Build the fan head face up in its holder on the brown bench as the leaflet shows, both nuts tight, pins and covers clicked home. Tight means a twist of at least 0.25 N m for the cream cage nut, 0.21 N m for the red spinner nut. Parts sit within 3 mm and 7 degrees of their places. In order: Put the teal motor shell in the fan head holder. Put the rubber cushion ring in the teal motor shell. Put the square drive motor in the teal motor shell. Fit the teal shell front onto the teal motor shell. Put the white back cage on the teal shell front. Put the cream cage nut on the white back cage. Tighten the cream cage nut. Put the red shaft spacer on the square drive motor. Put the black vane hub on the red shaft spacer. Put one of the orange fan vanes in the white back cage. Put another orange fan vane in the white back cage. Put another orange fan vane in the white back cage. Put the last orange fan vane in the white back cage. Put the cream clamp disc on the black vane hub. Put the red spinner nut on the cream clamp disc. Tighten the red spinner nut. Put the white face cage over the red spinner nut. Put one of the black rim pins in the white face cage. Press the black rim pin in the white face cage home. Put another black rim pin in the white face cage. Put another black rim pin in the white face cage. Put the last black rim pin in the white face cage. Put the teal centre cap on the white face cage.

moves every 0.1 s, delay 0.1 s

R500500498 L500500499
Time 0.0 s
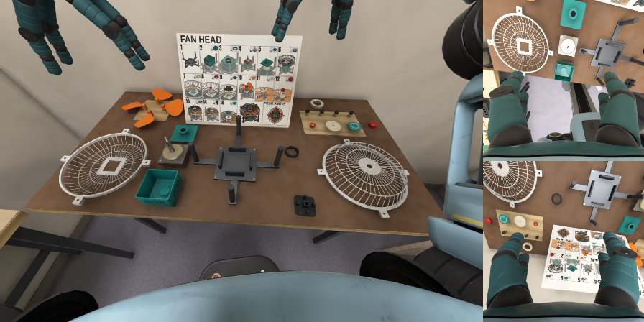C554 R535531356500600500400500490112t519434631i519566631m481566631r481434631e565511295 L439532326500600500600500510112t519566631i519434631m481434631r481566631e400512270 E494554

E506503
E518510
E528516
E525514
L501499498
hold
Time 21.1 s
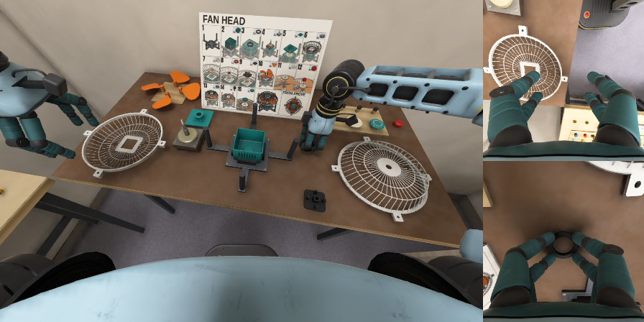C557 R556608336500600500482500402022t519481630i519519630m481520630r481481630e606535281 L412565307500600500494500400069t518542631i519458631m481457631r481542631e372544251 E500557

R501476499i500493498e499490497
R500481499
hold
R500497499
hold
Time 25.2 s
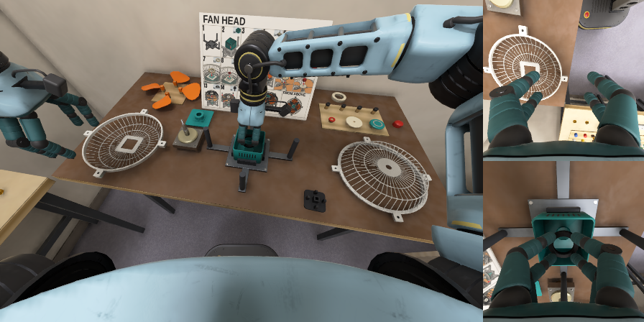C557 R505595330499600500482499402021t519482630i519518630m481519631r481481630e574524297 L412565307500600500494500400069t518542631i519458631m481457631r481542631e372544251 E500557

R501518499
R501512499
hold
hold
hold
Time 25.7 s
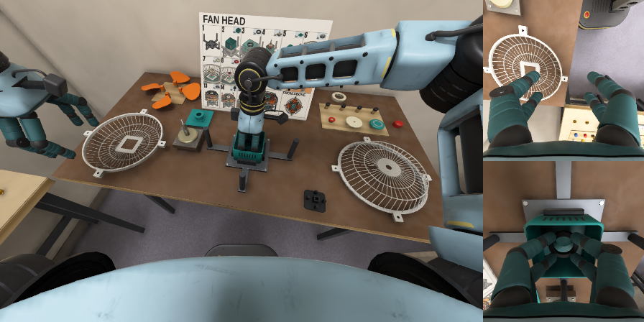C557 R505601330499600500482500402021t519482630i519518630m481519631r481481630e573527298 L412565307500600500494500400069t518542631i519458631m481457631r481542631e372544251 E500557

Rm500494498
Rt499501499i500497499m500496499r500503499
R501499499t499497500i500502500m500501500r500498500
Rt499494501i500506501m500505501r500495501
Rt500494501i500507501m500506501r500494501
hold
Rt500496500m500504500
Rm500504500
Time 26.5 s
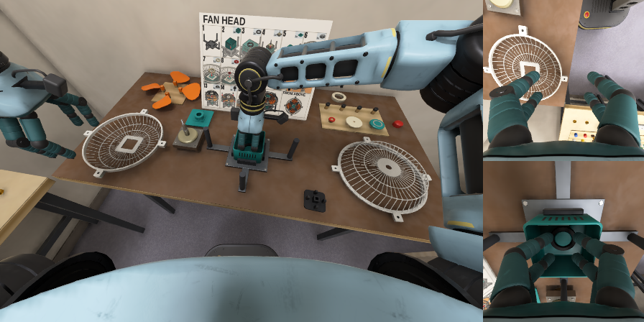C557 R505600330499600500482500402027t518478631i519521631m481521631r481478631e573527299 L412565307500600500494500400069t518542631i519458631m481457631r481542631e372544251 E500557

Rt500496500i500505500m500505500
R501500499t500496501r500497501
Rt500495502i500506501m500506501r500496501
Rt500495501i500506501
Ri500506501m500506501
Ri500506501r500496500
Ri500507501m500506501
Rm500506501
Rt500496501i500507501
Ri500507501m500506501
Ri500507501m500506501
Rt501496501i500507501m500506501r500495501
Ri500507501m500506501
Ri500507501
Rt500496500
Ri500507501
hold
Ri500507501
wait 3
Rt499497500r500495501
hold
hold
R501490499
R501479499t500497501m500504500
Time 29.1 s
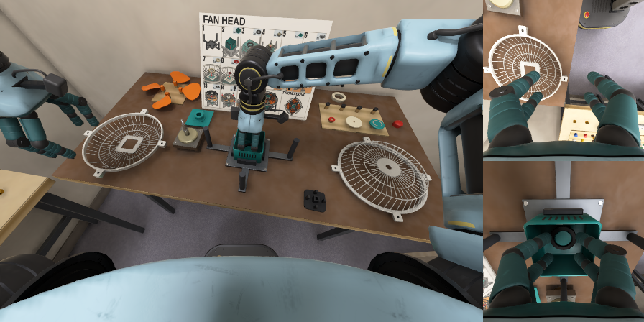C557 R505600330499600500482500402034t518475631i519525631m481525631r481476631e573527299 L412565307500600500494500400069t518542631i519458631m481457631r481542631e372544251 E500557

R501468499e499486494
R501461499500499500500t500503499i500493498m500493498r500507498
R501454499500496500500t500512497i500480495m500481495r500519495
R501448499500494499500t500504499i500494499m500495499r500506499
R501449499500493499500t500510498i500486496m500486496r500514496
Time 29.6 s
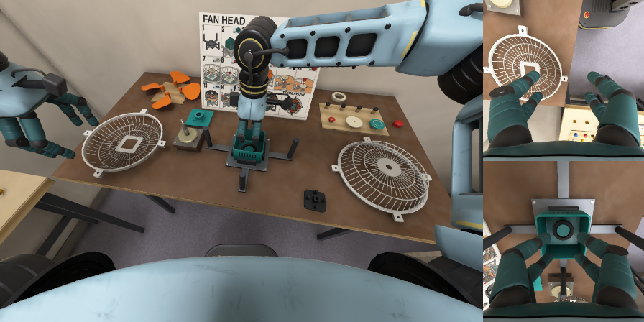C557 R505589330499600500483500401037t518474631i519527631m481526631r481475631e574521296 L412565307500600500494500400069t518542631i519458631m481457631r481542631e372544251 E500557

R501456499500494500500t500496502i500506502m500507502r500492502
R501471499
hold
hold
Ri500502500
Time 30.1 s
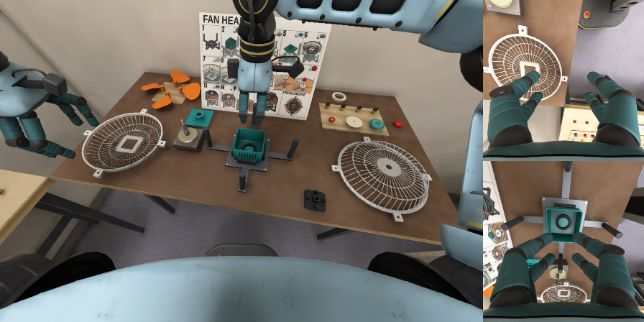C557 R505571330499600500491500400029t518477631i519522631m481522631r481477631e573517293 L412565307500600500494500400069t518542631i519458631m481457631r481542631e372544251 E500557

hold
hold
B503506497
B507517493
R499500500 B513530487
R496501501500500499500 B517541483
